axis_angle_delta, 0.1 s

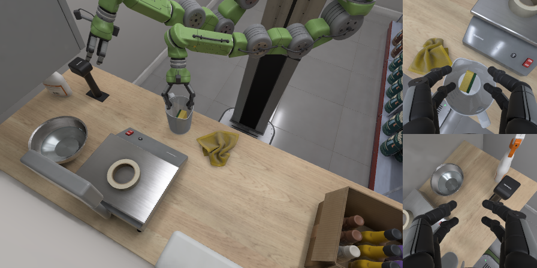R 623 -566 314, 45 -29 -85, -72 -68 -14, 46, tips 18 -31 146, 18 31 147, -18 31 147, -18 -31 146. L 572 -237 171, 46 27 -85, 49 -87 0, 66, tips 19 41 147, 18 -42 147, -18 -36 147, -18 36 147. Camera 1083 86 909, -49 -21 -84, -46 89 5

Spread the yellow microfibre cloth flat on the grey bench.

right position: 0.0 0.0 0.0; gripper: 4.6; thumb: 0.0 0.0 0.0; index: 0.0 0.0 0.0; middle: 0.0 0.0 0.1; ring: 0.0 0.1 0.1
left position: -0.2 0.5 2.2; rotation: -0.46 0.30 0.83 0.6; gripper: 5.8; thumb: 0.0 -0.5 0.0; index: 0.0 0.5 0.0; middle: 0.0 0.5 0.0; ring: 0.0 -0.5 0.0
